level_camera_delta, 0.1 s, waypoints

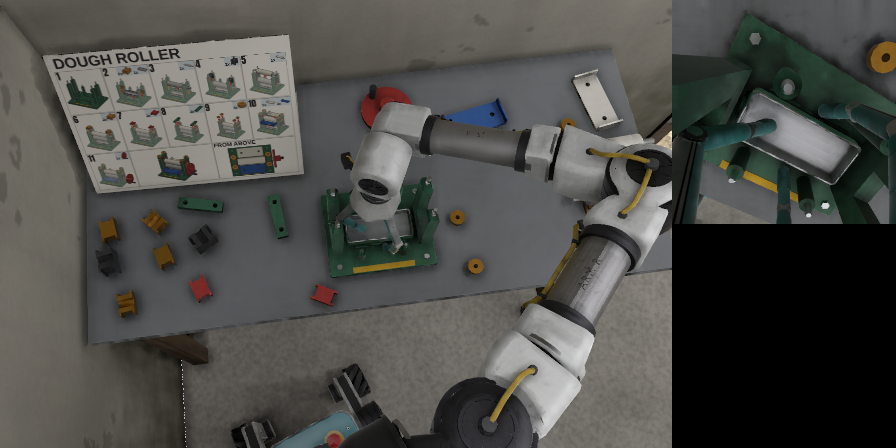R 65 1149 375, 0 100 0, 99 0 12, 61, tips 0 -16 199, 42 23 200, -41 24 199. Base. Camera 1179, 0 95 31, 100 0 0

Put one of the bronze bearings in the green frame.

R501390499500500500499t500500500i500500500m500500500 B500500500
